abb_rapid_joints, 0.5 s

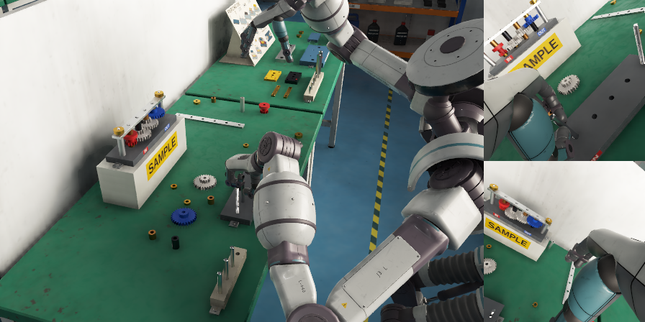R joints 134 37 -52 109 73 -115 61, 684 -118 371, 0 0 -100, 100 0 0, 119, tips 21 -13 152, 30 130 154, 6 130 155. L joints 85 54 -38 133 53 -87 43, 656 176 57, 10 -4 -99, -95 29 -11, 1, tips 24 -41 133, 28 -69 136, 9 -55 79. Torso joints 280. Base. Camera 266 1194 877, 30 -78 -55, -93 -36 0
T_ROB_R: MoveAbsJ [134.0,36.6,-51.6,109.0,72.8,-115.2,60.6], vmax, fine, tool0;
T_ROB_R: g_MoveTo 119.0;
T_ROB_R: Set_thumb [21.3,-13.5,151.9];
T_ROB_R: Set_index [30.0,129.5,153.6];
T_ROB_R: Set_middle [5.7,130.2,154.5];
T_ROB_L: MoveAbsJ [85.5,54.2,-37.8,133.2,52.7,-86.8,43.3], vmax, fine, tool0;
T_ROB_L: g_MoveTo 1.2;
T_ROB_L: Set_thumb [24.0,-40.6,133.2];
T_ROB_L: Set_index [27.7,-69.0,135.7];
T_ROB_L: Set_middle [8.5,-55.4,78.5];
Set_torso [279.9];
Set_base [0.0,0.0,0.0];

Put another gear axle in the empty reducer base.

T_ROB_R: MoveAbsJ [134.1,36.5,-51.6,109.1,72.9,-115.3,60.8], vmax, fine, tool0;
T_ROB_L: MoveAbsJ [89.1,57.7,-32.7,133.6,59.9,-90.7,43.1], vmax, fine, tool0;
T_ROB_L: g_MoveTo 20.2;
T_ROB_L: Set_thumb [24.5,-27.9,133.3];
T_ROB_L: Set_index [25.5,-85.4,135.4];
T_ROB_L: Set_middle [8.6,-56.2,88.2];
Set_base [-0.1,-0.2,0.0];
